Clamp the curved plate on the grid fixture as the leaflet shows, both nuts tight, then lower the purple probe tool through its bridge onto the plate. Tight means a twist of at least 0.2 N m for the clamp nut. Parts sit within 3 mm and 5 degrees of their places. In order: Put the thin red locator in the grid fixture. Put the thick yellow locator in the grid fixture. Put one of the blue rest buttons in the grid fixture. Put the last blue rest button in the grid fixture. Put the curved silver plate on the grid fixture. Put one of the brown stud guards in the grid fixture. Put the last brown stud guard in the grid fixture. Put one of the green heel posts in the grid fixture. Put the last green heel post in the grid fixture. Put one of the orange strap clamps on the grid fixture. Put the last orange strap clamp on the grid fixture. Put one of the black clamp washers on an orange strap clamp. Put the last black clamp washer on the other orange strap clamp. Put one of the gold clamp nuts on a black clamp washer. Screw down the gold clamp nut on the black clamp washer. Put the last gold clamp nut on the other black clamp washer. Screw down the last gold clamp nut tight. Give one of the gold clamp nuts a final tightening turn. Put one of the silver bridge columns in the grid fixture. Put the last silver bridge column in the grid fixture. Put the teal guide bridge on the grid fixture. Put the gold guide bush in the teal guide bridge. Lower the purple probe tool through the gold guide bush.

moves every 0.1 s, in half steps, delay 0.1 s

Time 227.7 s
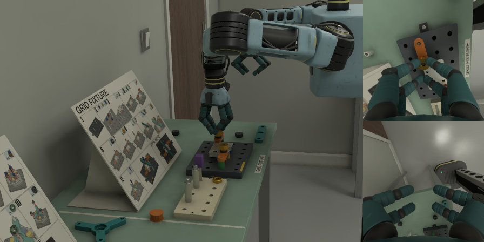C517 R559605736500600499587500450030t519477609i519523609m481523609r481478609e632554758 L519621632501600501586500449008t522511630i519487630m481494629r481506629e523539559

L505486491496462502500t498504501i500497502
L513490496498436501500t499501501i500498501
L519496498498414501500
L519498498500402500500e502490504
L519500498500396500500e501488506
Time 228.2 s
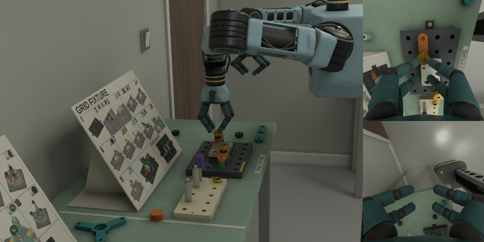C517 R559605735500600500587500450030t519477609i519523609m481523609r481478609e632554758 L519619630500600499597500476016t518516631i519484631m481485631r481515631e524537558

L517500498500394500500e501488506
L518500500500394500500e500490509
L518500505501396502500
L515500508501400502500
L512500506500420500500
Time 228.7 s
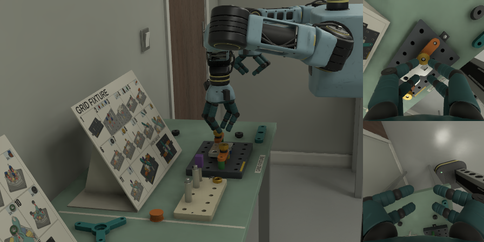C517 R559605735500600500587500450030t519477609i519523609m481523609r481478609e632553758 L523619630500600499588500548016t518516631i519484631m481484631r481515631e524535559

L506500504500450500500
hold
hold
hold
hold
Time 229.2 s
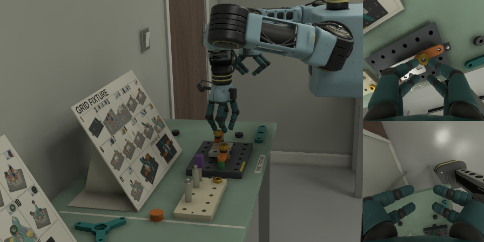C517 R559605736500600500587500450030t519477609i519523609m481523609r481478609e632553758 L524619631500600499565501576016t518516631i519484631m481484631r481515631e524535561

L503510496
L503518496
L503518496
hold
hold
